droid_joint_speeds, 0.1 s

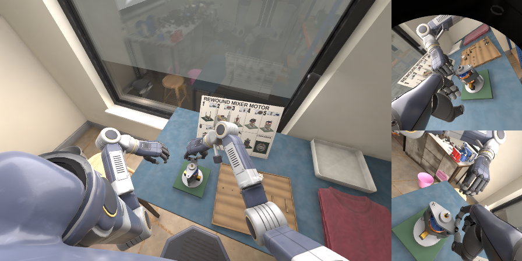R joints -28 37 -9 61 40 -84 -68, 426 145 133, 0 0 -100, -25 97 0, 4, tips 13 34 105, 23 61 109, 6 45 72, -10 41 64, -22 40 57. L joints 48 8 -2 99 52 -114 -89, 350 286 154, 10 -18 -98, -46 87 -21, 19, tips 15 -30 125, 21 -64 125, 4 -65 126, -12 -65 122, -28 -67 109. Torso joints 708. Base. Camera 105 28 764, 60 22 -77, 34 -94 0

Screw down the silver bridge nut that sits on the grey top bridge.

[0.00, 0.00, 0.00, 0.00, 0.00, 0.00, 0.00, 1.00, 0.014, 0.015, 0.000, 0.002, -0.016, 0.001, 0.000, 0.000, 0.000, 0.000, 0.000, 0.000, 0.000, 0.000, 0.000, 0.00, 0.00, 0.00, 0.00, 0.00, 0.00, 0.00, 0.80, 0.000, 0.000, 0.000, 0.000, 0.000, 0.000, 0.000, 0.000, 0.000, 0.000, 0.000, 0.000, 0.000, 0.000, 0.000, 0.000, 0.000, 0.000, 0.00]
